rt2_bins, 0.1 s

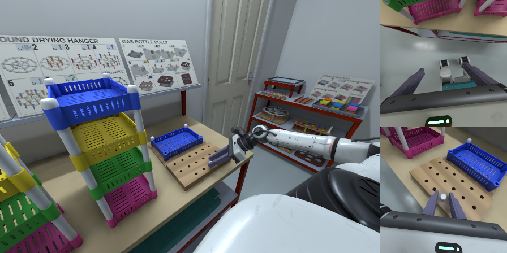R 363 -518 51, 63 33 -70, 46 -89 0, 34. L 281 117 232, 0 0 -100, 0 -100 0, 128. Base. Head -51 30. Camera 127 -70 530, 55 -67 -50, -77 -63 0

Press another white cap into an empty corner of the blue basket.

0 128 128 128 127 129 128 255 128 128 128 128 128 128 0 128 128 128 128 128
